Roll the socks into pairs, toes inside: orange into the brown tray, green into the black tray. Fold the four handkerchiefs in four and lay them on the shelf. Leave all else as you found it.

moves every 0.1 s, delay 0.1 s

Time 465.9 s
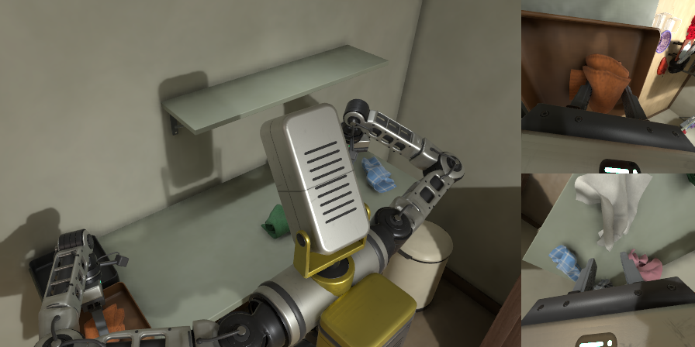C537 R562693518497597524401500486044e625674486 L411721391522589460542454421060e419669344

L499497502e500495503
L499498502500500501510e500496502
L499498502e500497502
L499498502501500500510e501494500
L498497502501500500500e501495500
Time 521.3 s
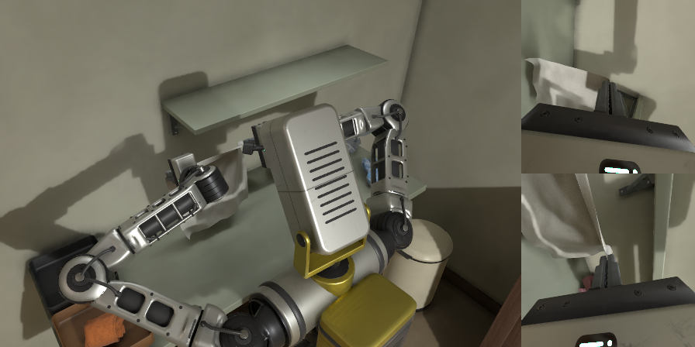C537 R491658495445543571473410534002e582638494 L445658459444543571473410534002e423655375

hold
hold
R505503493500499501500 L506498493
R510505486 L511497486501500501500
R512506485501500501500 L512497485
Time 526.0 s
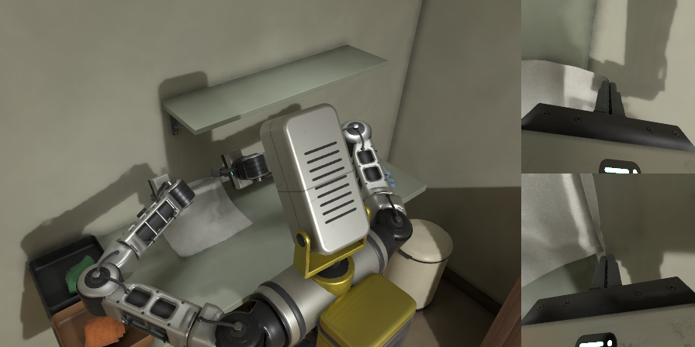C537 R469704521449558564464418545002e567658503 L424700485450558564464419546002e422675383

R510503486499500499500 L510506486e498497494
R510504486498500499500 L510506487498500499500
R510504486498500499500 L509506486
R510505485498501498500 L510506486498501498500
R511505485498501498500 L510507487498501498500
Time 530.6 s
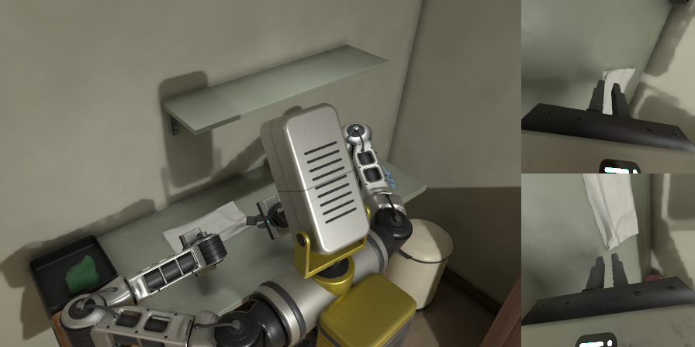C537 R498719482459571558459429558014e566660503 L450719449459571558459429558014e418681370

R503497504499502499500 L502498501499497498500
R506495508496505498500 L505496503497494497500
R509493512494509498500 L508494506496490496500
R512492515493511497503 L510493507495487494503
R513491517492512497500 L512492507494486493500
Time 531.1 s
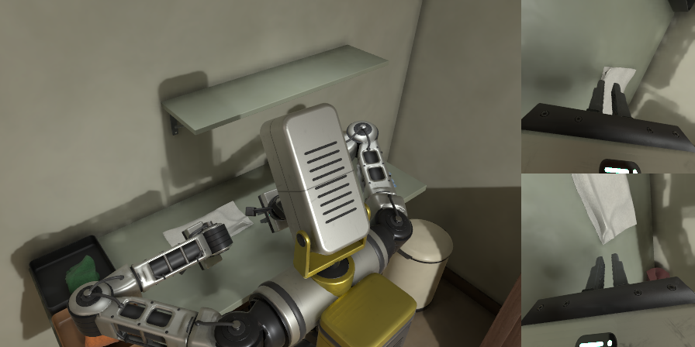C537 R503716488471578556466437570017e572659503 L454717452457578545444437554017e421679381

R513491517491512497500 L513492507494486493500
R512492516491512497500e515495498 L513494507494486494500e513479527
R511493515492512496500 L513495507494486494503e513474524
R510494515492512496500 L513496508495486494500e514480522
R508496516492511497503 L513499508495486493500e515482520
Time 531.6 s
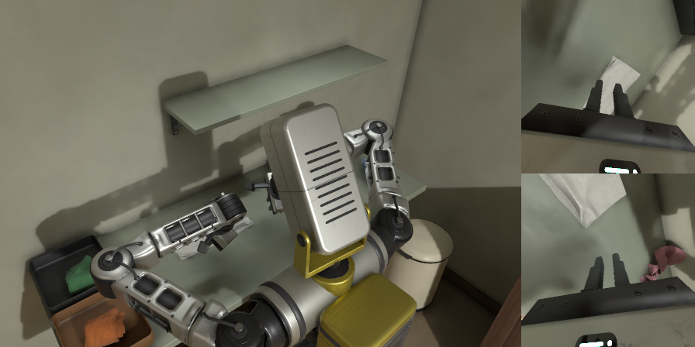C537 R509712496487587548479451584017e580657503 L461714456457586526425450543020e428670396

R508498515492512498500 L515500510497486494500e515484519
R507499514493513499500 L516500512500485494500e516486518
R505500515493513501500 L516501515501485494500e516488517
R504501515494513502503 L516501517501485493503e518488517
R504501515494513502500 L517501519500485494500
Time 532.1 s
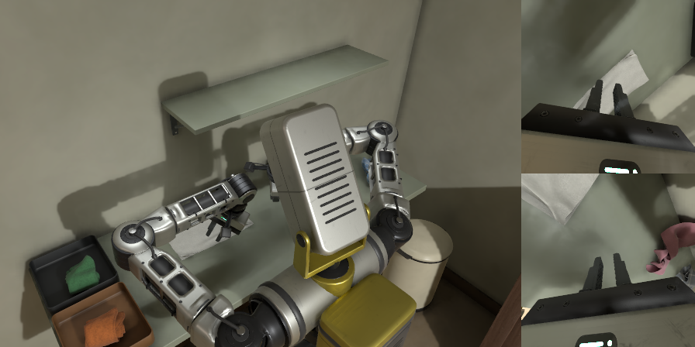C537 R512712505497593537500463593023e583659503 L469714463462592513410461520023e437662406

R504501515494513503500 L517500520501485494500
R503501515494513503500 L517501521501485494500
R503501514494513502500 L517501521501485494503
R502501515495513502500 L517502521501485493500
R501501515495513503503 L516502521501485493500
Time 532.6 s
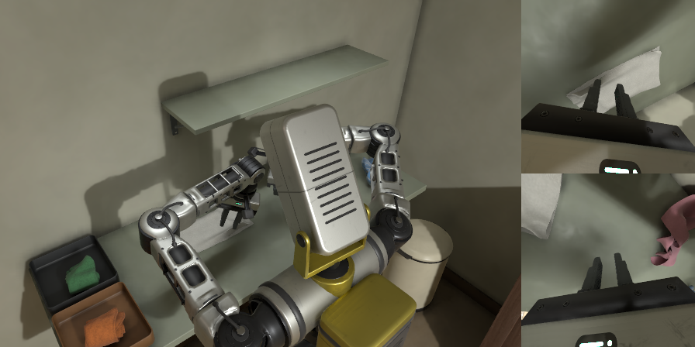C537 R513712513501597526525475593023e585661503 L479715475471596504404472492026e449665417

R501501515494513503500 L516502521501485494500
R501501515494513503500 L516502521501485494503
R500502515494513502500 L514503519501485494500
R499502515494513502503 L512503517501485494500
R498502515494513503500 L511503515501486494500
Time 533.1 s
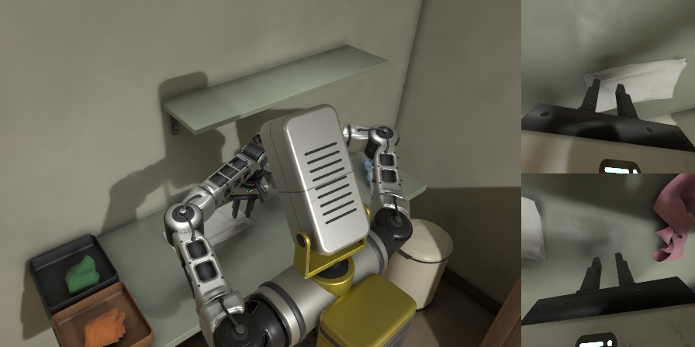C537 R513713522501599513549488586029e584663504 L487716486483598498409483463029e460668425

R498502514494513503500 L510503513501486494500
R497502515494513502500 L508503510501485494500
R496502515495514502500 L506505507501485494503
R496503515495514503500 L503514504501489496500e500506501
R495503514494512503503 L501523501500494498500
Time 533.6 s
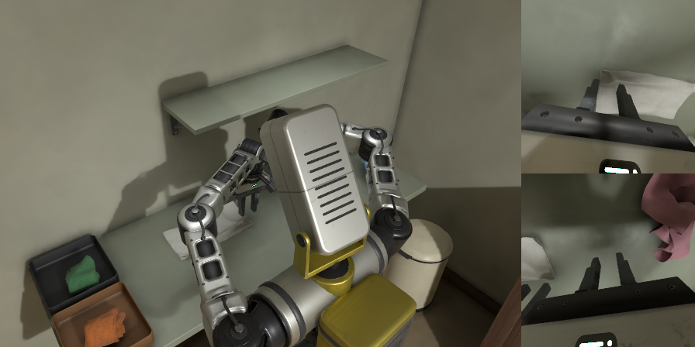C537 R511714531498600501572501569029e580665504 L490721491494600496421493439032e465671427

R496503511495510502500 L500524500500497499500
R497503508497507501500 L500520500
R498501504499504501500 L500511500
hold
hold
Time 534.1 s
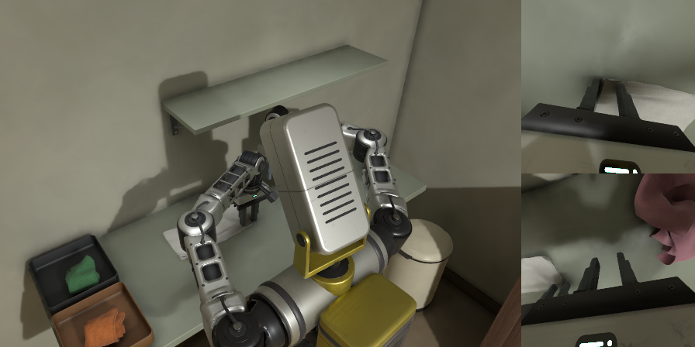C537 R510715533496600497578505562032e577666505 L491728491495600496422493438032e464676427

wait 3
L500501500
L500502500
L500503500
L500503500
L500503500
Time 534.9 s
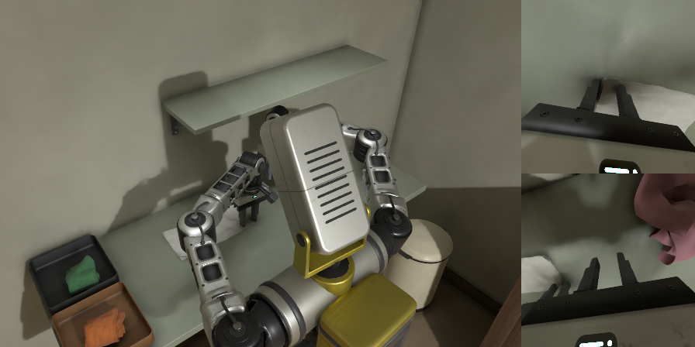C537 R510715533496600497578505562032e577666505 L491729491495600496422494438032e464676427

hold
L500503500500500500496
L499503500
L498503499500500500495
L498503499
L497503498499500500496
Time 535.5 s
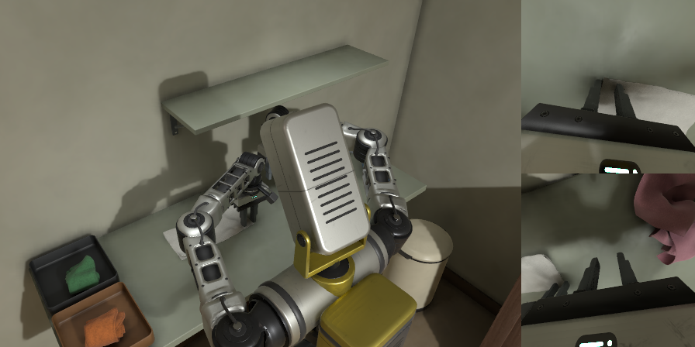C537 R510715533496600497578505562032e577666505 L490729491495600497422494438021e463676427

hold
L497503498500500500496
hold
L498504498
hold
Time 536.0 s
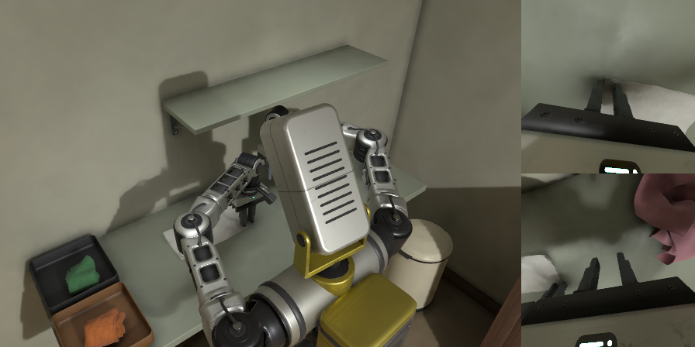C537 R510715533496600497578505562032e577666505 L490729490496600497422495438018e462676426

hold
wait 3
L499504499499500500495
hold
L498504498500500500494
L497504498
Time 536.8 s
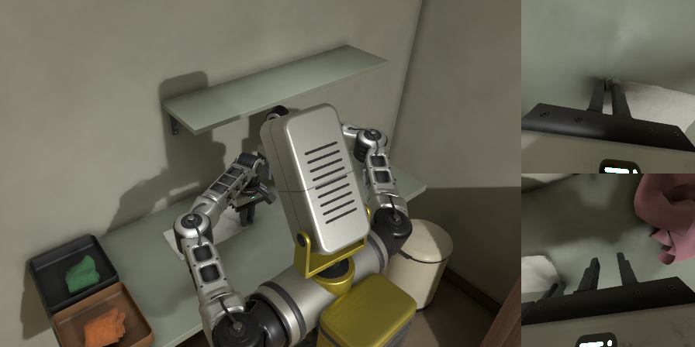C537 R510715533496600497578505562032e577666505 L489729490496600497422495438008e462676426

L497504498499500500497
L497504498
L498504498
L497504497
hold
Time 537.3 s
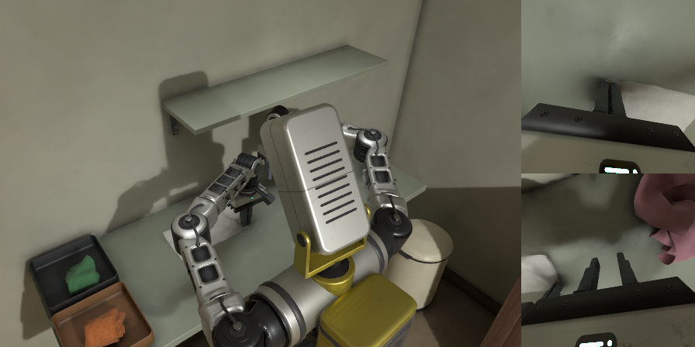C537 R510715533496600497578505562032e577666505 L488729489496600497422495438003e460676425

hold
L498503499
hold
L499504499
hold
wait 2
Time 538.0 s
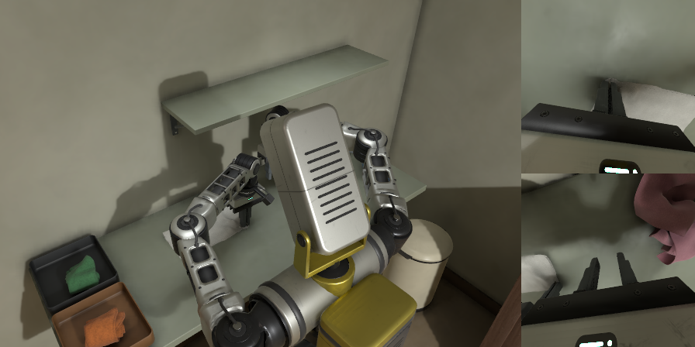C537 R510715533496600497578505562032e577666505 L488729489496600497422494438003e460677425

L500503500500500501506
L501502500
L502502501499500500512
L503502502
L503501502500500500511
L503501502
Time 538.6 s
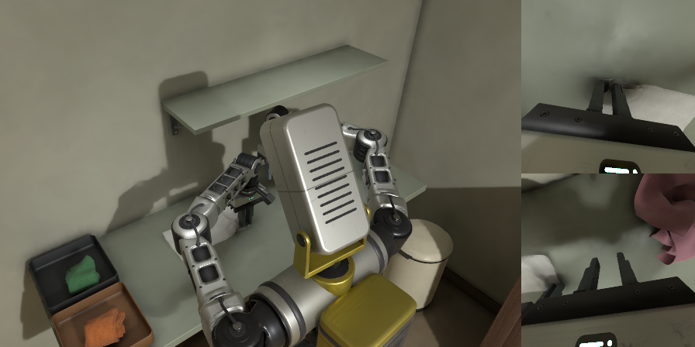C537 R510715533496600497578505562032e577666505 L489729490495600496422494438021e462676426

L504501502500500500505
L504501502
hold
L501502501
hold
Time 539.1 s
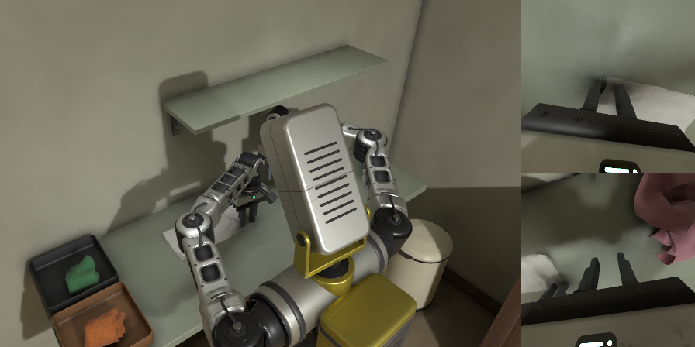C537 R510715533496600497578505562032e577666505 L490729490495600496422494438026e463676427

hold
L501501500
L501500501500501500496
L504500503
L507500505500500500496
L508500506
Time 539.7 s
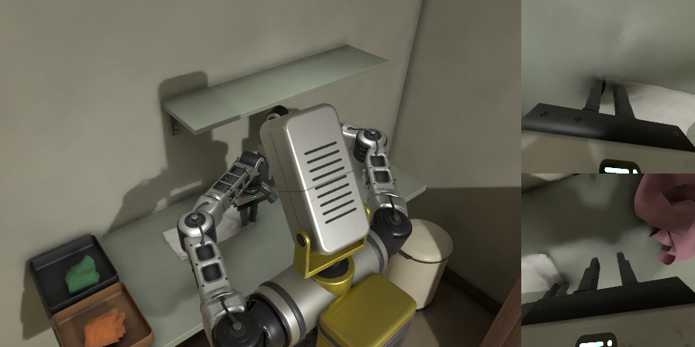C537 R510715533496600497578505562032e577666505 L492729492495600496422494438018e465676428

L509499506
L509494502
L508489498
L504492497
hold
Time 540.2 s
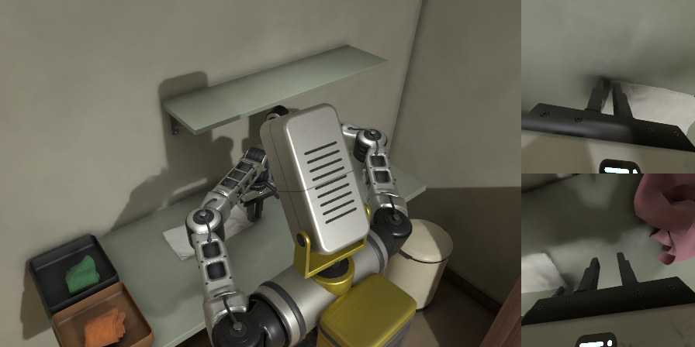C537 R510715533496600497578505562032e577666505 L495726492495600496421494438018e469675429

hold
L500500500
R499500500 L500499499
R493501496 L496496493502500499500
R486503491500500499500 L491491486504500498503
R478504485501500498500 L485485478507500498500
R473505481e477495499 L482482472508500497500
